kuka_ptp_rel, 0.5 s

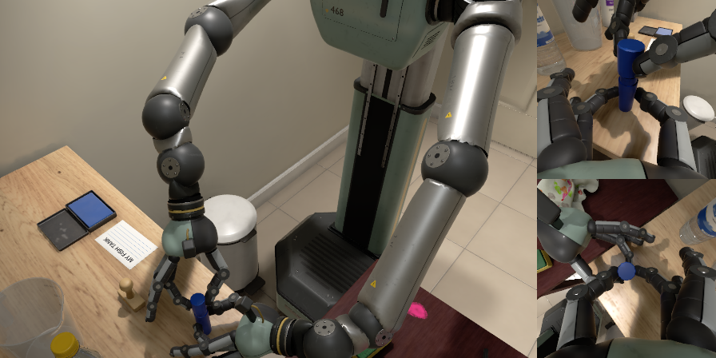R joints 76 -5 -74 38 -55 -12 151, 741 136 102, 35 44 -83, 85 -53 7, 17, tips 0 -18 144, 23 79 144, 0 16 146, -23 78 145. L joints 65 25 -124 31 43 48 -167, 741 145 42, 35 -88 -31, -93 -37 0, 16, tips 0 19 144, 23 -78 145, 0 -16 145, -23 -78 145. Torso joints 790. Camera 945 504 760, -53 -51 -68, -69 72 -1

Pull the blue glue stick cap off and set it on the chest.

R: PTP_REL {A1 0.71, A2 0.19, A3 0.65, A4 0.67, A5 -1.07, A6 -0.41, A7 0.58}
R: GRIP(1.7)
L: GRIP(1.6)
